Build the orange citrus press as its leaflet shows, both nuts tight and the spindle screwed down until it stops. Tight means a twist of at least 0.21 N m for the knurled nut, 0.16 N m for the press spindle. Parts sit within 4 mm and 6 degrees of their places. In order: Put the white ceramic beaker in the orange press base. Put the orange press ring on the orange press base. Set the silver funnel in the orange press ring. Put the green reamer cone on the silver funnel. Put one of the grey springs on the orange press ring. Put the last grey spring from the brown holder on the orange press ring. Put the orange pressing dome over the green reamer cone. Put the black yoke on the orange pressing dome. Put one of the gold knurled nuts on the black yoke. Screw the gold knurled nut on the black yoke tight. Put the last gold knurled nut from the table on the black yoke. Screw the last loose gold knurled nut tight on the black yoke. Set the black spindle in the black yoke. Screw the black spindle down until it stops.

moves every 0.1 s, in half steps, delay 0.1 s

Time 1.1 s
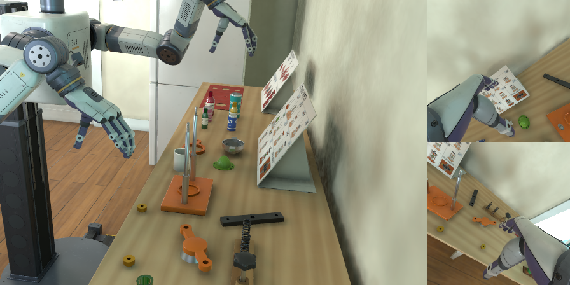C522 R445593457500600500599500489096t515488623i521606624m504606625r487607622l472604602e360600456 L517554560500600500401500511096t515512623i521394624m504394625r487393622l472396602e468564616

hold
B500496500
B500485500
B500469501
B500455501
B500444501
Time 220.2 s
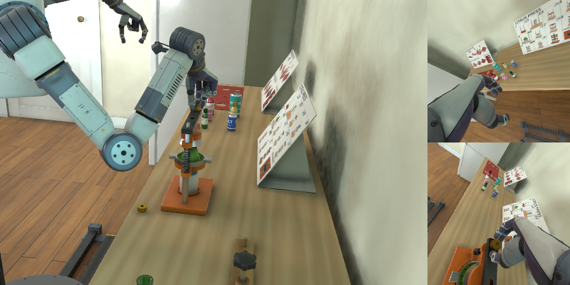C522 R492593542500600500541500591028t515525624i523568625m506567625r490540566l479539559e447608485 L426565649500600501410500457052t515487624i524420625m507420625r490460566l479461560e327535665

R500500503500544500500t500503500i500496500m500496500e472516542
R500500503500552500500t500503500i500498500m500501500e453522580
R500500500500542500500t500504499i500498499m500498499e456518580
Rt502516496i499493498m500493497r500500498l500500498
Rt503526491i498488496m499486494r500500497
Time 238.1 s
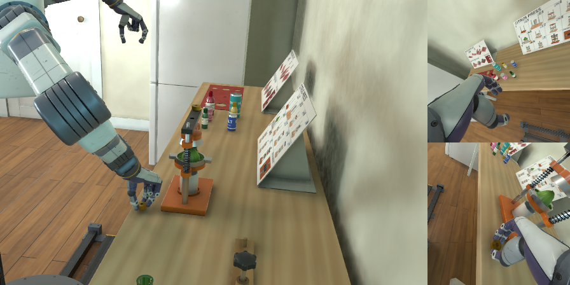C522 R458653500500600500560500580019t515528624i524562625m505562625r490541558l479541553e444558413 L427565649500600501410500457052t515487624i524420625m507420625r490460566l479461560e327536665

R504394498500490500500
R508384499500476500500
R512394501500460500500i498488496r500502499
R512416504500450500500
R511436506499446502500
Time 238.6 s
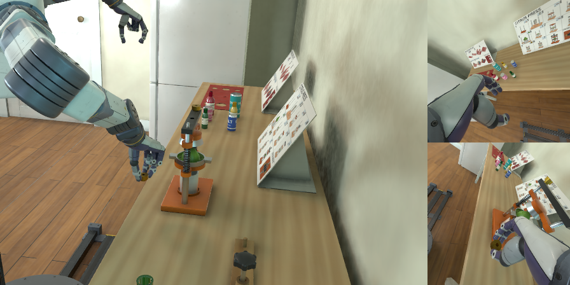C522 R460629500500600500545500589018t515528624i524562625m505562625r490543556l478542551e437544407 L426565649500600501410500457052t515487624i524420625m507420625r490460566l479461560e327536665

R512442504500444503500
R513444503500438503500
R516444502502432501500
R518442504502426501500
R519436505502416501500
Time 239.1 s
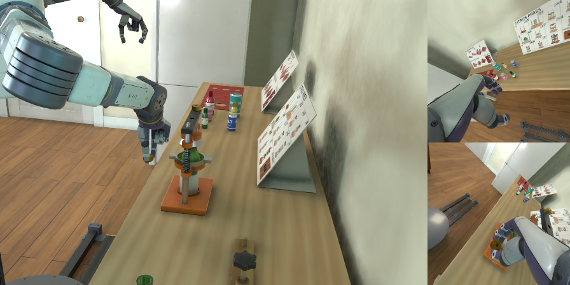C522 R463616501500600499498501600018t515528624i524561625m505562625r490543555l478542551e436541406 L426565649500600501410500457052t515487624i524420625m507420625r490460566l479461560e327536665

R523428506502402501500
R526422505500392500500e581530556
R529418505499386502500e594526571
R529418505499386502500e595518580
R527420508499388502500
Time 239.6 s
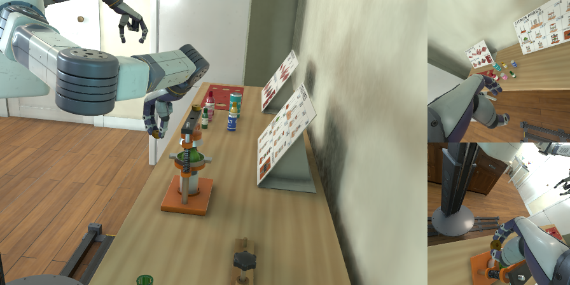C522 R469598502500600501426500567018t515528624i524561625m505562625r490543555l478542551e449546415 L427565649500600501410500457052t515487624i524420625m507420625r490460566l479461560e327536665

R529424508497388500500
R533430506497388500500e582494603
R542448505497398500500e567474590
R545470507497414500500e552438573
R546488506497424498500e538406562 Le498500499
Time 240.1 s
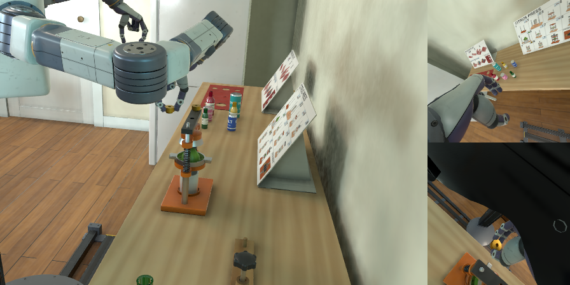C522 R477582504499600501401499487018t515528624i524561625m505562625r490543555l478542551e468546436 L427565649500600501410500457052t515487624i524420625m507420625r490460566l479461560e327535665

R552498505497424498500e528392562
R558510504498422499500e520406562
R548524507498438499500e515436555
R528536507498464499500e508466535
R510534503e503486515
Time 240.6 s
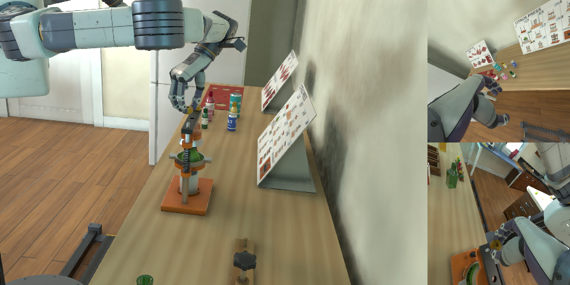C522 R488584505499600500423500436018t515528624i524561625m505562625r490543555l478542551e474526451 L426565649500600501410500457052t515487624i524420625m507420625r490460566l479461560e327536665

Re503494510
hold
hold
hold
hold
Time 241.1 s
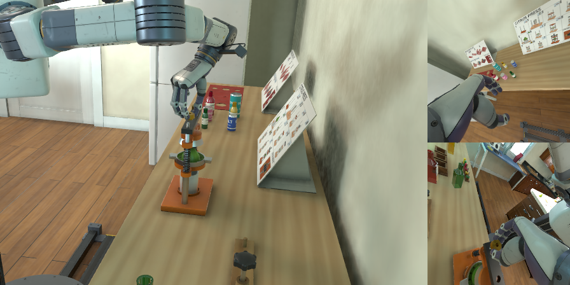C522 R489587505500600499425500434018t515528624i524561625m505562625r490543555l478542551e475524453 L426565649500600501410500457052t515487624i524420625m507420625r490460566l479461560e327536665

hold
hold
R499502502
R498504503502500501500
R498506503
R496506502
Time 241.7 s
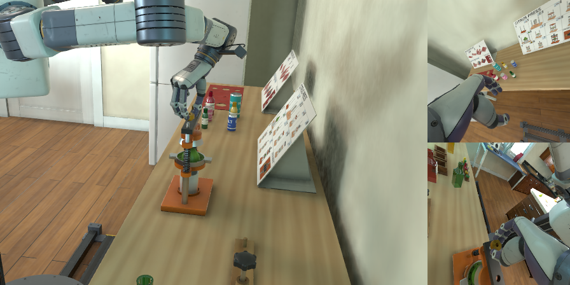C522 R489588506500600500425500434018t515528624i524561625m505562625r490543555l478542551e475524453 L426565649500600501410500457052t515487624i524420625m507420625r490460566l479461560e327536665

R497508500
R499508502499500502500
R500510500
R500510500
R500510500
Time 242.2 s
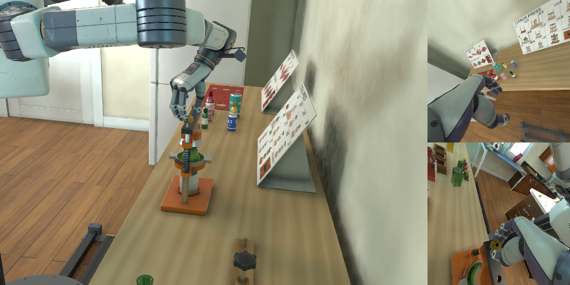C522 R488590506499600500425499434018t515528624i524561625m505562625r490543555l478542551e475525454 L426565649500600501410500457052t515487624i524420625m507420625r490460566l479461560e327536665

R500508500
R500510500
R500510500
R500508500
hold
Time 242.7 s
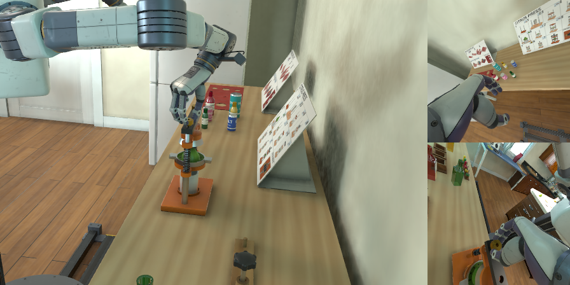C522 R488592506499600500425499434018t515528624i524561625m505562625r490543555l478542551e476526454 L426565649500600501410500457052t515487624i524420625m507420625r490460566l479461560e327536665

hold
R500504500500504500500
R500504500500514500500
R500504500500528500500
R500506500500556500500
R500506500500580500500
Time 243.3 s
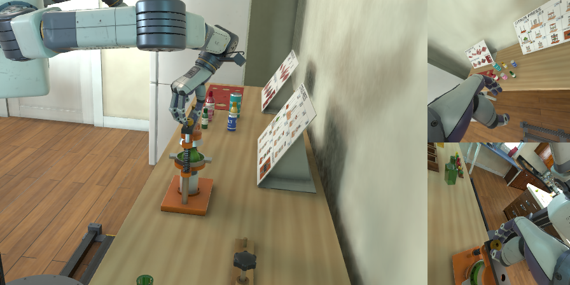C522 R488592506499600500418499443018t515528624i524561625m505562625r490543555l478542551e475527453 L426565649500600501410500457052t515487624i524420625m507420625r490460566l479461560e327536665

R500504500500598500500
R500504500500606500500
R501504498500610500500
R501504498500610500500
R501504498499610502500
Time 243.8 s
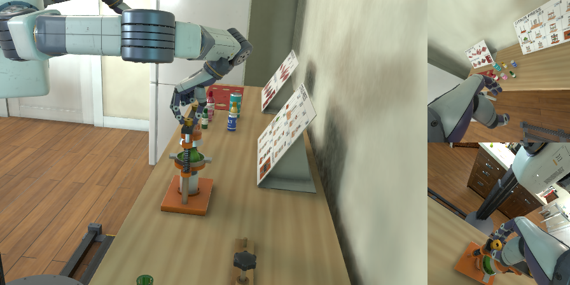C522 R488592506500600500402500519018t515528624i524561625m505562625r490543555l478542551e471531442 L426565649500600500410500457052t515487624i524420625m507420625r490460566l479461560e327536665

R500504497499610502500
R500504497500610500500
R500504497500610500500
R500504497500612500500
R500504497499612502500
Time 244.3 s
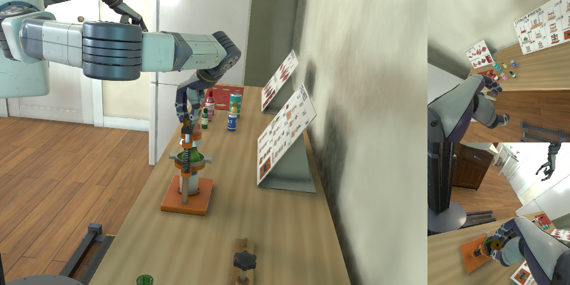C522 R488592506499600499452500588018t514529624i524561625m505562625r490543555l478542551e458535423 L426565649500600500410500457052t515487624i524420625m507420625r490460566l479461560e327536665

R500504497499610502500
R500506497500610500500
R500506497498610499500t505522493m500488495
R498504496498610499500
R498504496499610502500
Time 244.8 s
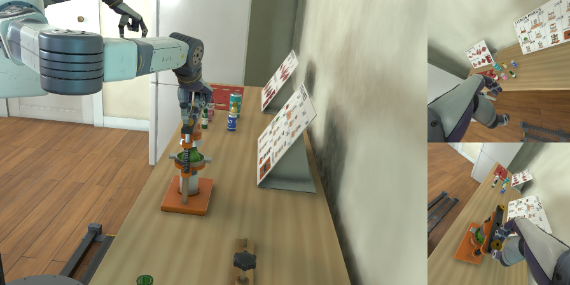C522 R488592506498600499537502593018t514529624i524561625m505563625r490543555l478542551e445538412 L426565649500600500410500457052t515487624i524420625m507420625r490460566l479461560e327536665

R497506498500610500500
R498506499500610500500
R498504499498612499500
R498504499499610502500
R498504499499612502500
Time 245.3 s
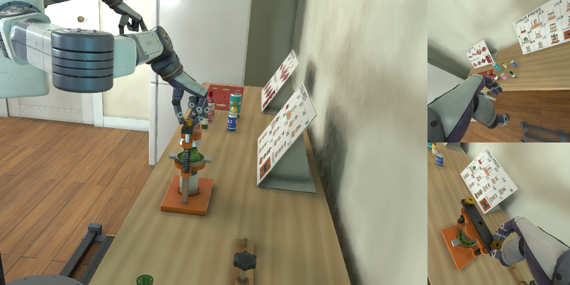C522 R488592506498600501595501531018t516529624i525562625m505562625r490543555l478542551e449537414 L426565649500600501410500457052t515487624i524420625m507420625r490460566l479461560e327536665

R498504499499610502500
R498504499497610500500
R497504500497610500500
R497504500497610500500
R497504500497608500500
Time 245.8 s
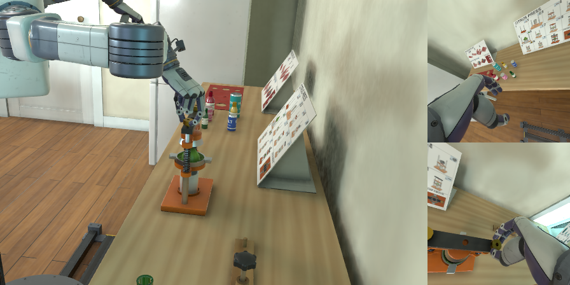C522 R488592506499600502584502446018t516529624i525562625m505562625r490543555l478542551e467536434 L426565649500600501410500457052t515487624i524420625m507420625r490460566l479461560e327536665

R497504500497600500500
R497504500497588500500
R497504500500558500500
R498504499500528500500
hold
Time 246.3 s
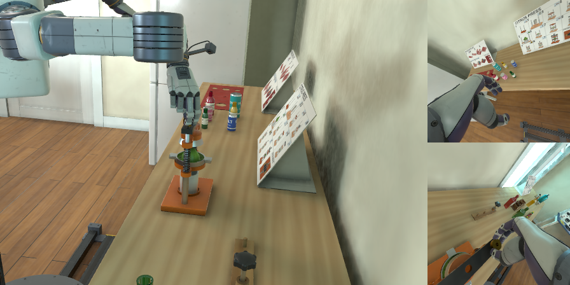C522 R488592506501600502533501406018t516529624i525562625m505562625r490543555l478542551e475532449 L426565649500600501410500457052t515487624i524420625m507420625r490460566l479461560e327536665

hold
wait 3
R500500500500500500500
hold
Rt501521493i497487496
hold
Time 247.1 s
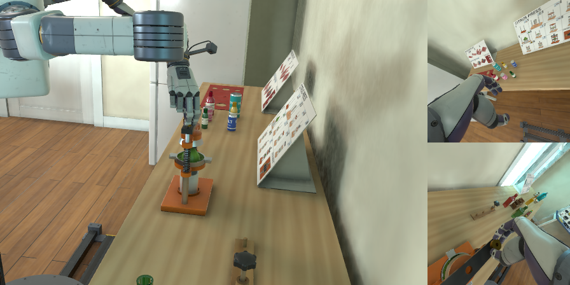C522 R488592506502600501532501405018t516529624i524562626m505562625r490543555l478542551e475531450 L426565649500600501410500457052t515487624i524420625m507420625r490460566l479461560e327536665

Rt501515495i498491497m500492497
R498502499t500505499i499497499m500498499
R498504499499494502500t500499500i500501500m500501500e498488499
R498504499499480502500t500497500i500504500m500504500e495478496
R499504502499462502500t500495500i500507500m500506500
R500502500500434500500t499491500i500511500m500512500r500499502l500499501
R500502500500408500500t499494500i499509500m501509500r500498506l501498505
R500500497500388500500t499497500i499504500m501505500r500498505l500498504e456500417
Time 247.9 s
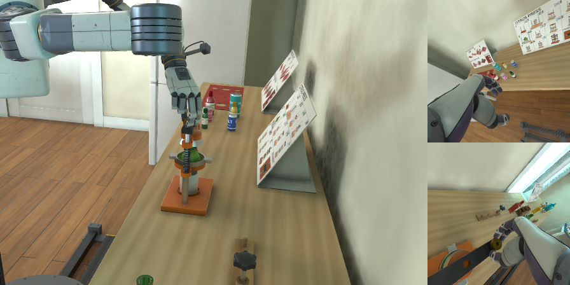C522 R488592507500600501552501415031t516523624i525569626m505569625r490543556l478541551e473529447 L427565649500600500410500457052t515487624i524420625m507420625r490460566l479461560e327536665

R498498499501378498500r500498507
R500498500501374498500l500500505
R500498500500374497500r500499504l501500504
R500498500500378497500r500500502l501500504
R500498500501384498500
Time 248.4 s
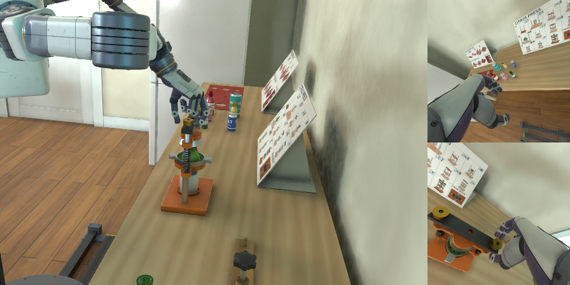C522 R488592506499600500600501494039t515520624i524573626m506574625r490540565l478539558e459532425 L426565649500600500410500457052t515487624i524420625m507420625r490460566l479461560e327535665

R501500498503392500500r500500501
R501500498503398500500
R503500500503404500500
R503500500503406500500
R504498501503408500500
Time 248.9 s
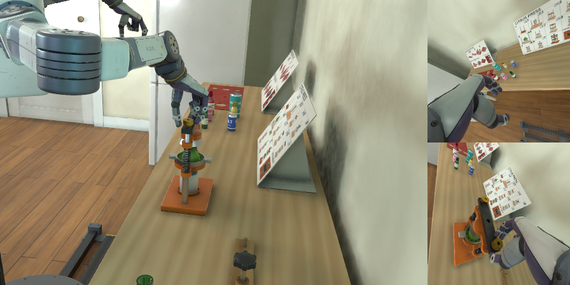C522 R488592506500600499568501573039t515520624i524573626m506574625r490540566l479539560e444538411 L426565649500600500410500457052t515487624i524420625m507420625r490460566l479461560e327535665

R504498501503408500500
R503498500502406501500e534484524 Le498500499
R502502501502402501500
R502500501500394500500
R500502503500382500500e572480564
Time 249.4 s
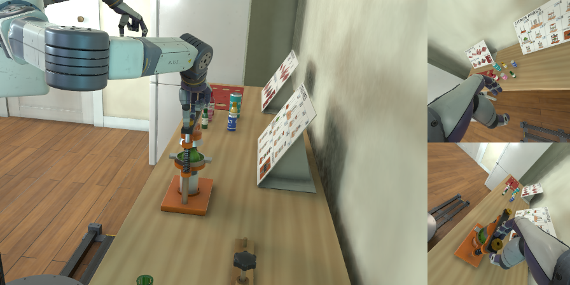C522 R488592506500600500499500600039t515520624i524573626m506574625r490540566l479539560e448536414 L426565649500600501410500457052t515487624i524420625m507420625r490460566l479461560e327535665

R502500501500374500500
R503498502502370501500
R500498503502372501500e574482594
R499500502500370500500
R500500500498372499500e556474594
